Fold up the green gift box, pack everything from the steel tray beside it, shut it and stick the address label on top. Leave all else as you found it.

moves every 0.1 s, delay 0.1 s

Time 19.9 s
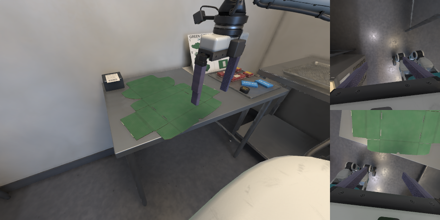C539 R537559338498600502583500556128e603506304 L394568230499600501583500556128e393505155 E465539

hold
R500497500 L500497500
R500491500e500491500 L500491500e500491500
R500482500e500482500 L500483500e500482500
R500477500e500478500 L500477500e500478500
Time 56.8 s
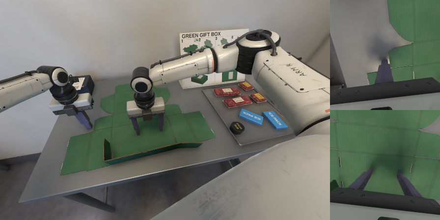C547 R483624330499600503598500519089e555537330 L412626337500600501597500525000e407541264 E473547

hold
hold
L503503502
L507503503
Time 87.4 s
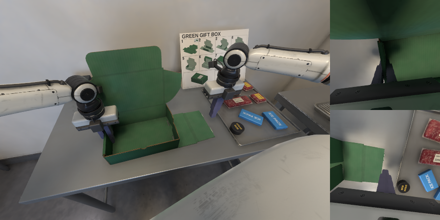C547 R555616343499600501597501525000e615541301 L442624318498600501597501525009e403528260 E473547

R499523501
R499517500
R499509500
hold
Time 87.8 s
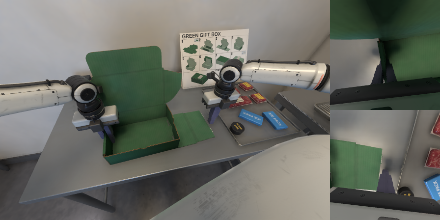C547 R555625344499600502597500525000e614542302 L442624318498600501597501525009e404528261 E473547

R500505500
hold
R499504500
R495503500
R491501500
R487501500500499501500
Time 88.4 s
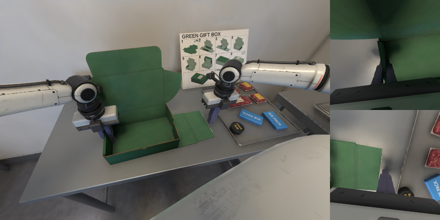C547 R554625344500600502597500524000e613542303 L442624318498600501597501525009e403528260 E473547

R489500499
hold
R494499499
R495496499499500504500
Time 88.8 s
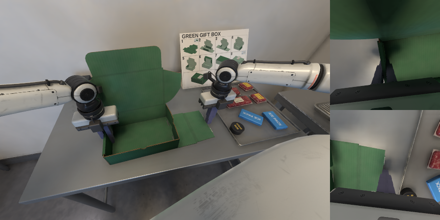C547 R552625344500600502597499525000e612543304 L442624318498600501597501525009e403528260 E473547

R495492499498500507500
R494486498498500509500
R491480497497499510500
R487476496497499510500
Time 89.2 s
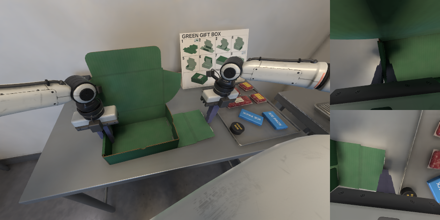C547 R551620343491600500597508525000e616541300 L442624318498600501597501525009e403528260 E473547

R483475496498500510500
R481480495498500509500
R482486495498500508500
R487493496498499506500
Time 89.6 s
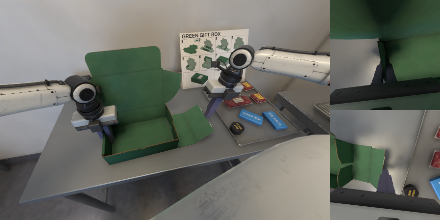C547 R546612342481598497595519524000e617540299 L442624318498600501597501525009e403528260 E473547

hold
hold
R496502499500500501500
hold
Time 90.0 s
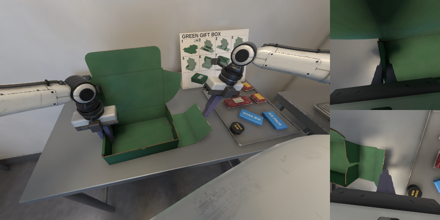C547 R544609342476597496594524524000e617540299 L442624318498600501597501525009e403528260 E473547

hold
R512508504499500503500
R527515508498500504500
R526525508499500504500
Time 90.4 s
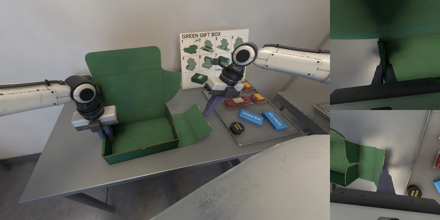C547 R548612343474597495594526524000e620540295 L442624318498600501597501525009e404528260 E473547

R516532505500500503500
R504525501499500503500
R495513498499500505500
R488502496497500511500
